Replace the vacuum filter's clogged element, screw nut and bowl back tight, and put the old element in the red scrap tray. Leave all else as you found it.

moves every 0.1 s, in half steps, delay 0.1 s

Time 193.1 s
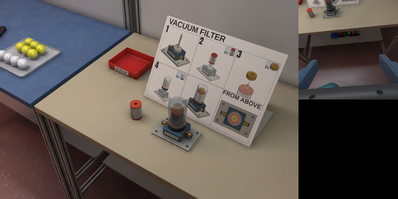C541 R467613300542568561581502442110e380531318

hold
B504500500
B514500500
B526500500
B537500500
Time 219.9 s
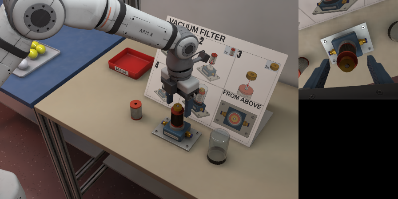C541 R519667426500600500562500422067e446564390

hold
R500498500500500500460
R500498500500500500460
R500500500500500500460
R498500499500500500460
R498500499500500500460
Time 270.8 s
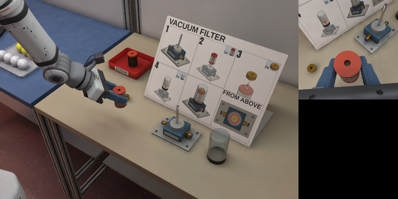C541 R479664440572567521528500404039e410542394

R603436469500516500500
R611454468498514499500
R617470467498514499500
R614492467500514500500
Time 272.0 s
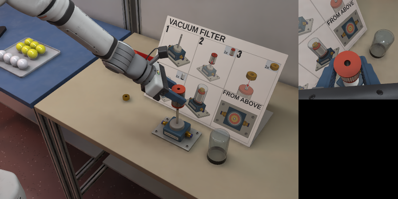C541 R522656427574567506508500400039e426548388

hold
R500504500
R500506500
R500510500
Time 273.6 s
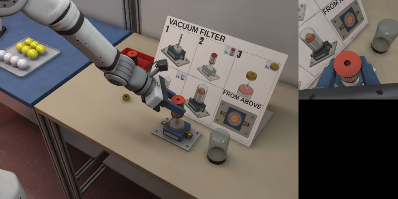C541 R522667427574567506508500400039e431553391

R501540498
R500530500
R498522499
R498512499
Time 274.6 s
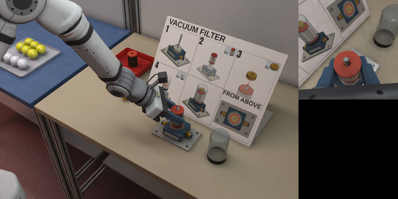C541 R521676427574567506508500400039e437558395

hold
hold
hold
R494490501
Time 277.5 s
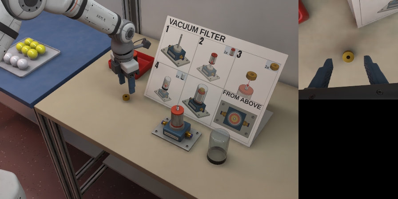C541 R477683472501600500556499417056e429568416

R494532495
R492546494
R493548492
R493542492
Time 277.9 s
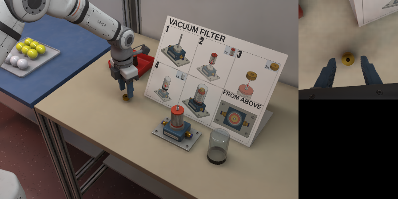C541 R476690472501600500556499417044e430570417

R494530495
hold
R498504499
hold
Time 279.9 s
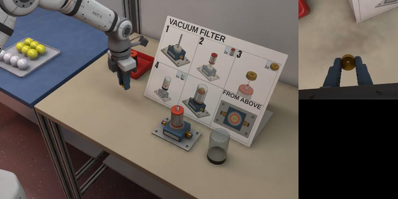C541 R475677470501600500557499418024e427563413

R526418470499506502500
R521452476499506502500
R513478487
hold
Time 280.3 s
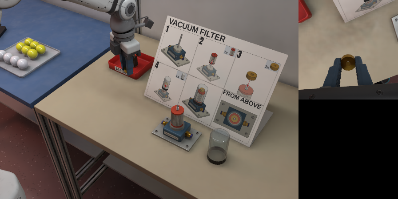C541 R480659465500600500554500416024e424556405

hold
hold
hold
R519498479500504500500
R543498455500510500500
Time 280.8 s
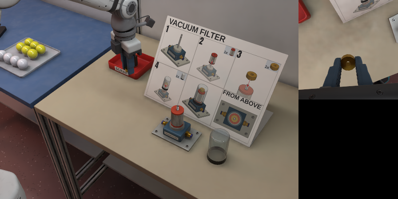C541 R480658465500600500554499416024e424556405

R572496430500518500500
R589494415500522500500
R596494405500524500500
R594494398500524500500
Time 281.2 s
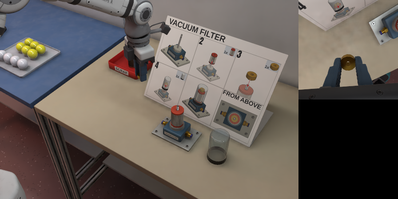C541 R493658452500600500544500410024e430556399

R591494399498522499500
R584500405498520499500
R563514432500514497500
R538526458500508500500
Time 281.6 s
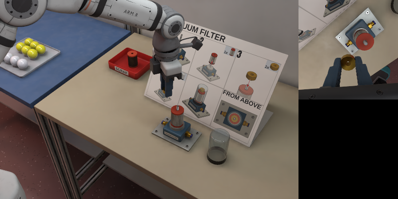C541 R512657432500600500529500404024e439558390

R516526482500504500500
R504522495
R500514500
hold
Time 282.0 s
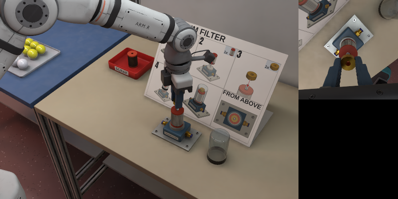C541 R517662426500600500525500403024e444561389

hold
hold
R500500500
R503504500
R503506500
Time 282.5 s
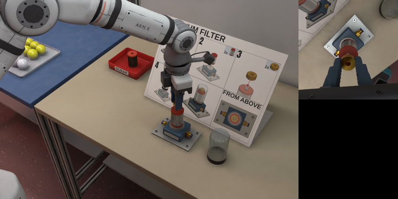C541 R517663426500600500525500403024e444561389

R502506501
R500506500
R500506500
R501508498
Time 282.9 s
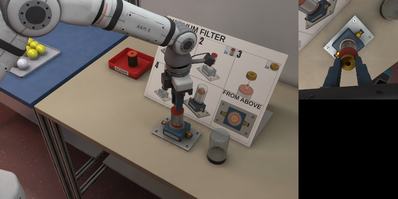C541 R518664426500600500525500403024e444562389

R500506500
R500504500
hold
hold
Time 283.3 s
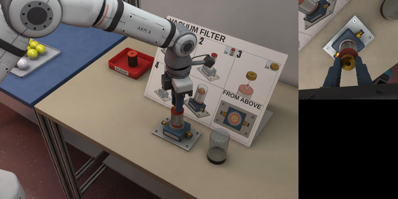C541 R518665426500600500525500403024e445563389

hold
R500504500
R500508500500508500500
R502506501500550500500
R502502501498596499500
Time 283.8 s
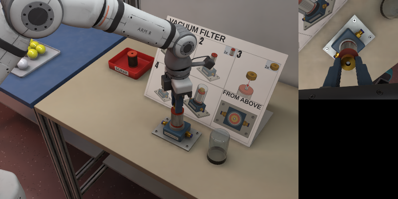C541 R518666426500600500520500402024e445563389

R503502502498620499500
R503504502498624499500
R503504500498626499500
R503504500498626499500
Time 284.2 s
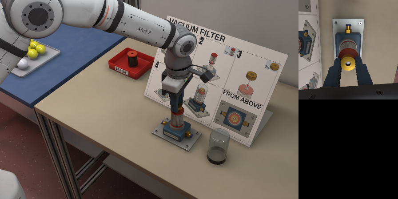C541 R518666427500600500441500419024e445563390

R504504498500626500500
R504504498500626500500
R504504498500626500500
R502504497500626500500
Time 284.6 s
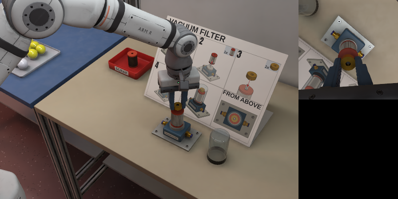C541 R519666427500600500400500496024e446564390

R502502497499626502500
R502502497499626502500
R501502496500626500500
R501504496500626500500
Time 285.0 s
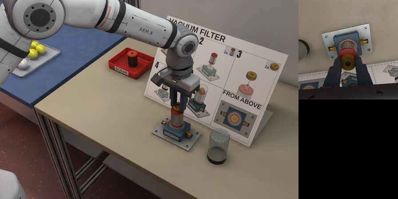C541 R519666427500600500435499576024e446564390

R500504497500626500500
R498504496500626500500
R498504496500626500500
R497504498500626500500
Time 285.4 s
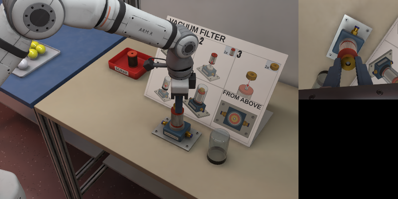C541 R519666426500600500519499598024e446564390

R497504498500626500500
R498504499502626501500
R497504500502626501500
R497504500500626500500
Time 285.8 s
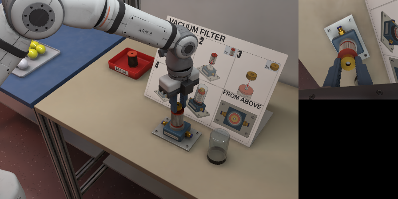C541 R519667426500600500589499546024e446564389

R496504502500624500500
R496504502500624500500
R498504503500626500500
R498504503500618500500
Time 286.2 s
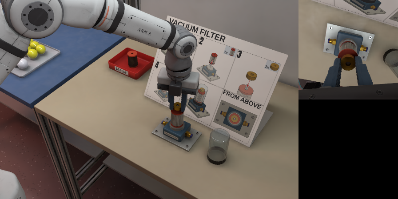C541 R518667426501600500591499460024e445563389

R499504502500576500500
R499504502500530500500
hold
hold
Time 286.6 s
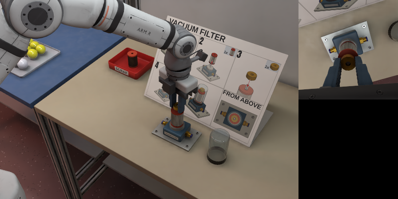C541 R518667426501600500564499423024e445563389

R500504500500494500515
R500502500500480500510
R500502500500444500500
R502502501500406500500
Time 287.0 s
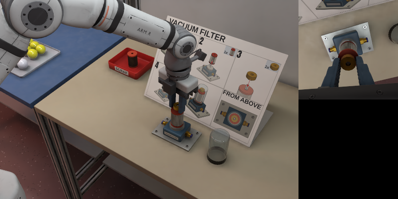C541 R518667426500600500571499430032e445563389

R502500501500386500500
R500498500500384500500
R500498500500384500500
R502496501500382500500
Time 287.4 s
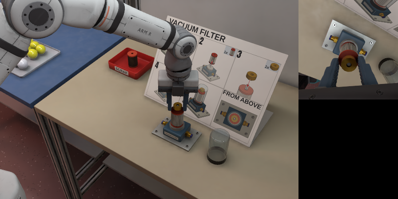C541 R518667426501600500600499502034e445563389

R502498501500382500500
R499498502500384500500
R499498502500384500500
R500498500500384500500
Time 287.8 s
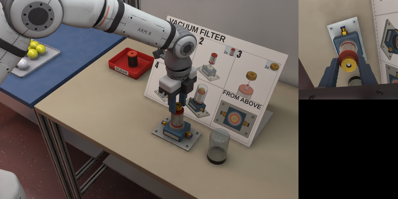C541 R518666426501600500565499576034e445563389

R500500500499384502500
R500502500499382502500
R500500500500382500500
R498500499500384500500
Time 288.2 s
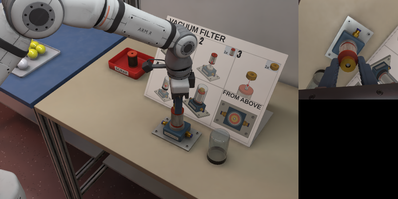C541 R518667426500600500487500599034e445563390

R498498499500384500500
R500498500500382500500
R501498498500382500500
R501500498500384500500
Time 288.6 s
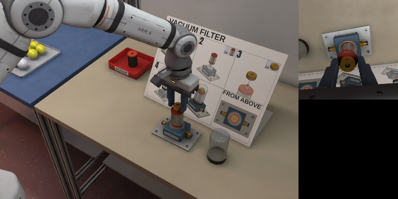C541 R518666426500600500418500557034e445563389

R501500498500384500500
R500500500500384500500
R500498500500384500500
R500498500500384500500
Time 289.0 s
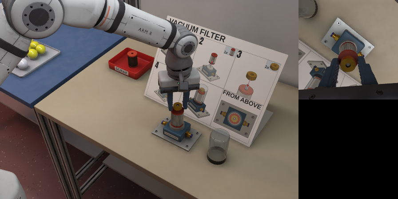C541 R518666426499600500403499477034e445563389

R500500500500382500500
R500500500500382500500
R500500500500384500500
R500498500501392498500
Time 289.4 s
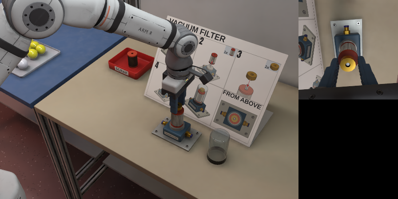C541 R518666426500600499452499412034e445563390

R500500500501430498500
R501500498500472500500
hold
hold
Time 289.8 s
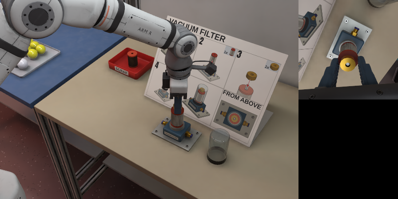C541 R518666426500600500492500400034e445563389

R500498500500500500466
hold
hold
hold
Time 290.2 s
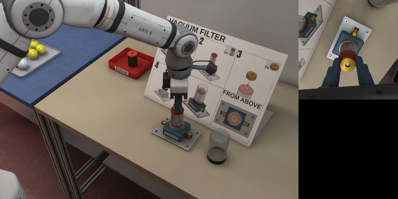C541 R519666426500600500492500400025e445563389

hold
hold
R498500499500508500500
R498500499500548500500
R498500499500590500500
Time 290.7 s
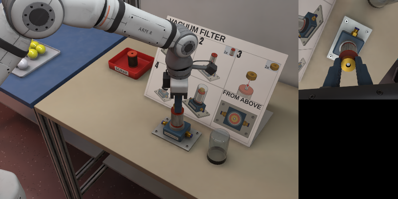C541 R519666426500600500490500400024e445563389

R497500500500614500500
R497500500500618500500
R497500500500618500500
R497500500500618500500
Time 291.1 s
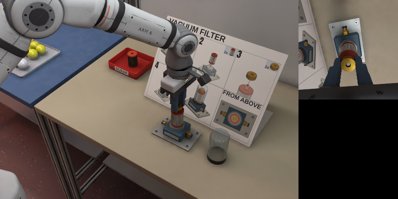C541 R519666426500600500426500432024e445563389

R497500500500618500500
R497500500500618500500
R497500500500618500500
R497500500500618500500
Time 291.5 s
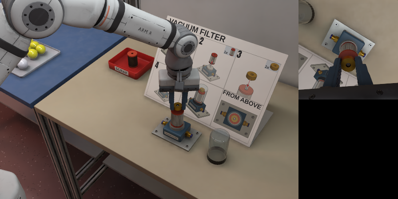C541 R519666426500600500401500510024e445563389

R499500502500618500500
R500500500500618500500
R500500500500618500500
R500500500500618500500
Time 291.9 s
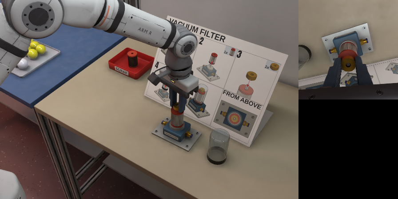C541 R518666426500600500442500581024e445563389

R501500498500618500500
R501500498500618500500
R501500498500618500500
R501500498500618500500
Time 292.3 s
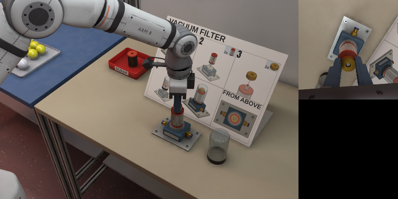C541 R518666426500600500522500598024e445563389

R501500498500618500500
R501500498500618500500
R501500498500618500500
R500500497500618500500
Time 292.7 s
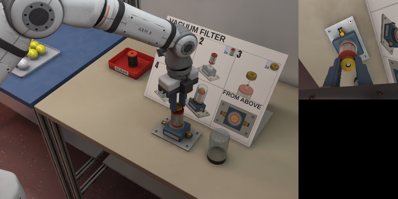C541 R518666426500600500588500548024e445563390

R500500497500618500500
R500500497500618500500
R500500497500618500500
R498500496500610500500
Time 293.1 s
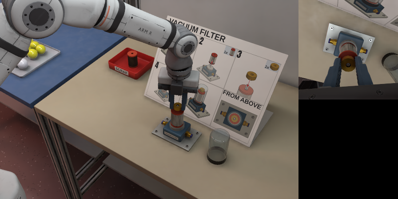C541 R518666427500600500594500467024e445563390

R497500498500572500500
hold
hold
R497500498500500500500
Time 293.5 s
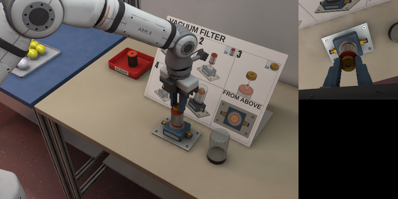C541 R518666427501600500565500424024e445563389

hold
hold
R497500498500494500514
R498500499500480500510
R498500499500444500500
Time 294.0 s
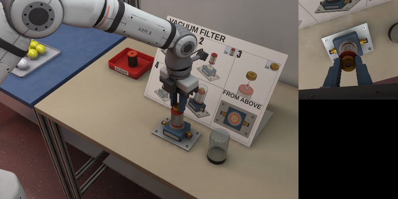C541 R518666426501600500566500425026e445563389

R500500500500406500500
R500500500500386500500
R500500500500382500500
R498498499500384500500
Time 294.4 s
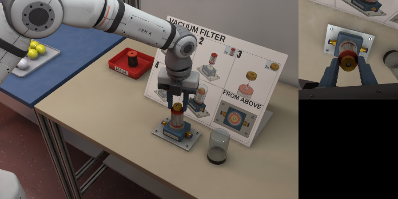C541 R518667426501600500598499481034e445563389

R500498500500384500500
R500498500500384500500
R500500500500382500500
R500500500500382500500
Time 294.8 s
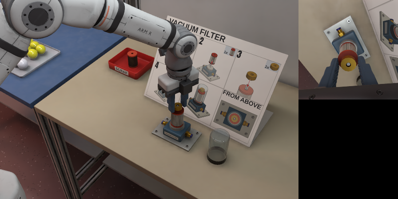C541 R518666426500600501580499560034e445563389

R500500500500384500500
R500500500500384500500
R500500500500384500500
R500500500500384500500
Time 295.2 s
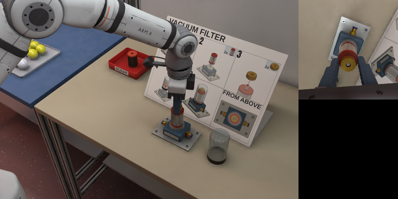C541 R518666426500600501508499600034e445563389

R500500500498382499500
R500500500498382499500
R500498500500384500500
R500498500500384500500
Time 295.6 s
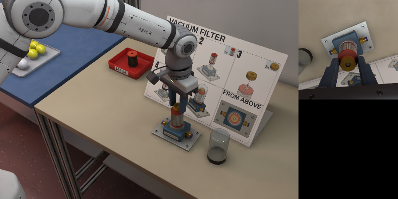C541 R519667426500600500431500573034e445563390

R500498500500384500500
R500498500500382500500
R500500500500382500500
R500500500500384500500
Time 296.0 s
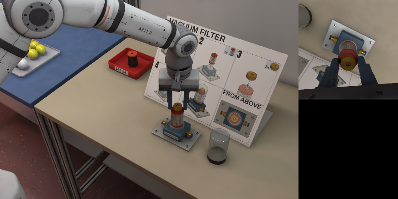C541 R519666427500600500400500498034e445563390

R500500500500384500500
R500498500500384500500
R500500497500384500500
R500500497500382500500
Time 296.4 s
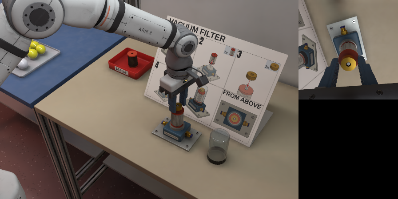C541 R518666427500600500434499424034e446564390

R500500500500390500500
R500500500501430498500
R500500500501472498500
hold
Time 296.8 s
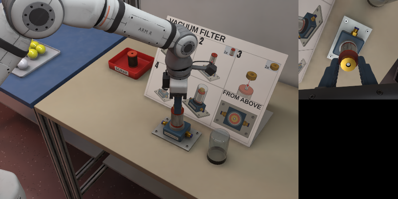C541 R518666426500600500491500400034e445563390

hold
R500500500500502500466
hold
hold
hold
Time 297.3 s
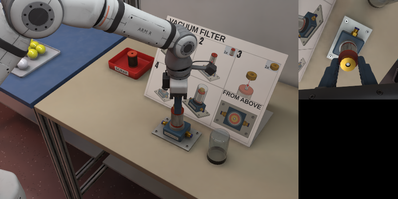C541 R518666426501600500491500400030e445563389

hold
hold
R500500500499508502500
R498500499499546502500
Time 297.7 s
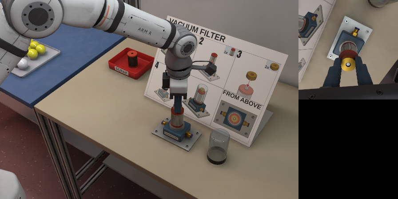C541 R518666426501600500491500400024e445563389

R498500499500590500500
R498500499500612500500
R500498500500616500500
R500498500500618500500
